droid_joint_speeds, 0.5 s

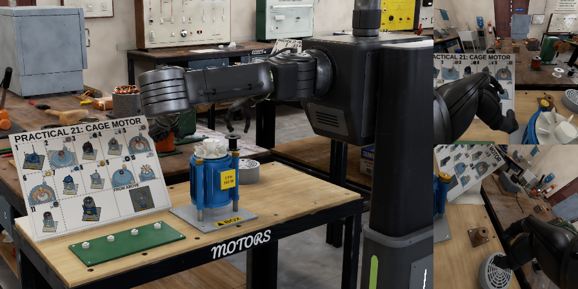R joints 75 29 -84 95 54 -60 40, 568 -17 966, 0 0 -100, 85 53 0, 36, tips 13 15 105, 20 64 106, 5 64 105, -8 33 56, -18 33 49. L joints 93 90 -112 126 49 -27 92, 474 286 1006, 22 -61 -76, -94 -34 0, 22, tips 14 -15 91, 13 -64 91, 5 -37 62, -9 -33 55, -18 -33 50. Torso joints 763. Base. Camera -845 1056 1412, 79 -55 -27, -57 -82 -1

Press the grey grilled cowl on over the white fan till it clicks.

[-0.11, 0.04, -0.07, -0.40, -0.07, 0.26, 0.02, 0.55, 0.000, 0.000, 0.000, 0.000, 0.000, 0.000, 0.000, 0.000, 0.000, 0.000, 0.000, 0.000, 0.000, 0.000, 0.000, 0.00, 0.00, 0.00, 0.00, 0.01, 0.00, -0.01, 0.72, 0.000, 0.000, 0.000, 0.000, 0.000, 0.000, 0.000, 0.000, 0.000, 0.000, 0.000, 0.000, 0.000, 0.000, 0.000, -0.002, 0.000, 0.000, 0.000]
